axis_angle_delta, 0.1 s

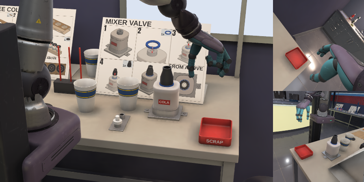R 401 -368 246, 0 1 -100, 52 -85 -1, 71, tips 15 4 125, 24 90 125, 6 90 125, -10 40 67, -21 39 60. Base. Camera -789 -616 724, 85 33 -41, 36 -93 0

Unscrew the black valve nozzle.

position: 2.9 2.8 0.0; rotation: 0.00 0.00 -1.00 15.0; gripper: 7.2; thumb: 0.0 -0.1 0.0; index: 0.0 0.0 0.0; middle: 0.0 0.0 0.0; ring: 0.0 0.0 0.0; little: 0.0 0.0 0.0
base: 0.0 0.0 0.0
